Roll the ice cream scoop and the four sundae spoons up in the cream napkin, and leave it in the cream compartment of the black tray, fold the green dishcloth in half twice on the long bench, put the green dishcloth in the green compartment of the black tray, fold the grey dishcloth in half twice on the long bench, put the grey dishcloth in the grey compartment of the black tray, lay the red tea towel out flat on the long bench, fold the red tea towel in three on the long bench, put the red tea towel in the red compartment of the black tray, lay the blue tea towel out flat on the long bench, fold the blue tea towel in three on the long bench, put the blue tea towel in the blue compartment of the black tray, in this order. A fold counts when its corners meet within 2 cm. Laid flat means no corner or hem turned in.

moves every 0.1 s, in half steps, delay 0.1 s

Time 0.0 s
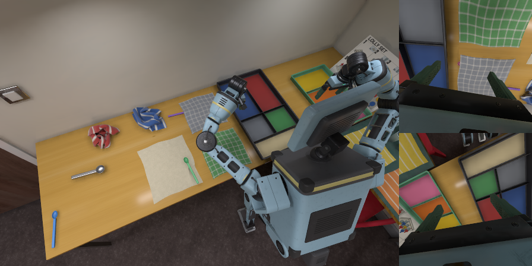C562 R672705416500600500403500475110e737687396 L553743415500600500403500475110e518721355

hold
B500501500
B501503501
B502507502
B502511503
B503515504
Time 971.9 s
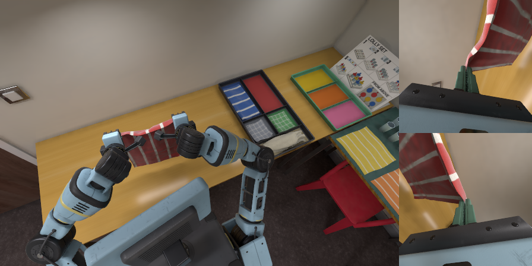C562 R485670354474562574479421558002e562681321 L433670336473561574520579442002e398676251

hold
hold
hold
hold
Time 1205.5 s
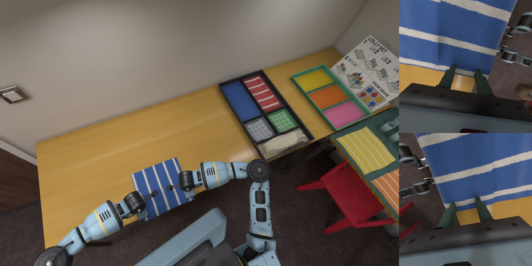C562 R495779310500600501459499591047e571708315 L442779286499600501541501409044e387707234

R511472483518500509500 L508474479518502509500
R516482474522500511500 L513480473520502510500
R514494469522500509500 L513492466522500509500
R512506468522500509500 L510506468524500511500
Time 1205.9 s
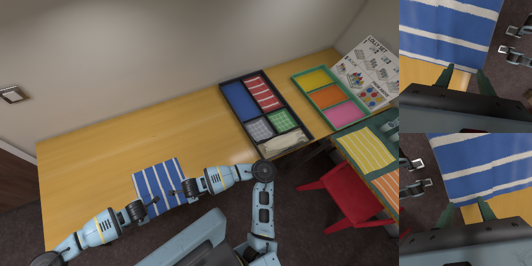C562 R497774306493599514460485590053e575704314 L444774282494599513540514409053e386702231

R511514472524500509500 L509518471524500511500e504492501
R507526481524500511500 L507530481524500511500
R500536494524500511504 L500538494524500509504
R493534512526500510500e479518505 L494534510524500509500
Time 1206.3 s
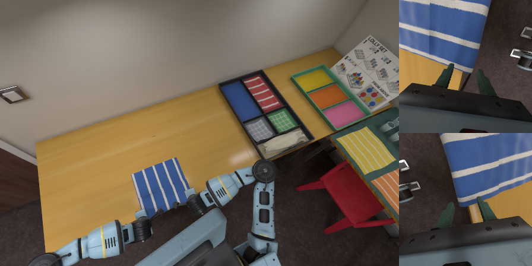C562 R500777300486594531462466586053e574704314 L446778276486594531538534414053e386701231

R488522525526500510500e481514504 L489520522525500512500e509516516
R488510525522500511500e488512504 L491508524524500511500e511506515
R489500522516500508496 L492500525519500507496e506502511
R496498511509500504500e497502501 L495500513
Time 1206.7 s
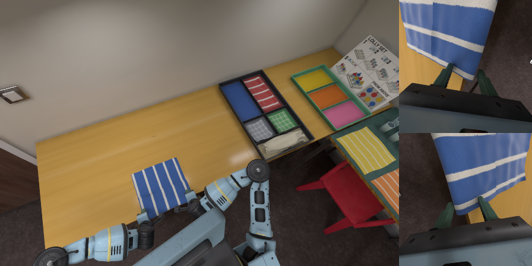C562 R497782304479585548466448578057e571707315 L444782280479585548534552422057e387705234

R496490505504500501496 L498492506502500501496e501496498
R503488499 L499488497e501488496
R502474501502498501496 L501476498502500501496
R503478497 L501478498500500500500
